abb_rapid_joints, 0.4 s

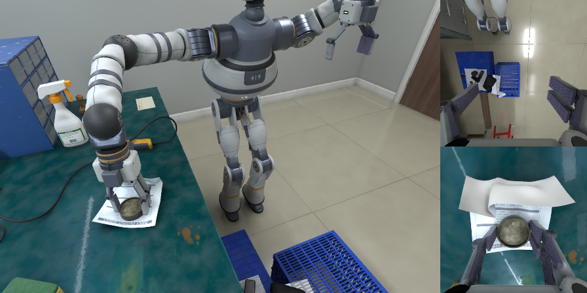R joints 131 61 47 61 -70 -72 13, 459 -528 23, 5 -2 -100, 33 94 0, 61. L joints 160 41 71 107 -51 -95 61, 342 167 259, 0 0 -100, 0 100 0, 120. Torso joints 393. Camera 909 -444 480, -76 26 -59, 35 94 -4
T_ROB_R: MoveAbsJ [131.5,61.4,47.1,61.3,-69.9,-71.9,12.6], vmax, fine, tool0;
T_ROB_R: g_MoveTo 61.0;
T_ROB_L: MoveAbsJ [159.8,40.9,71.0,107.2,-50.7,-94.7,61.5], vmax, fine, tool0;
T_ROB_L: g_MoveTo 120.0;
Set_torso [393.5];

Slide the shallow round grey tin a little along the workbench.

T_ROB_R: g_MoveTo 51.2;
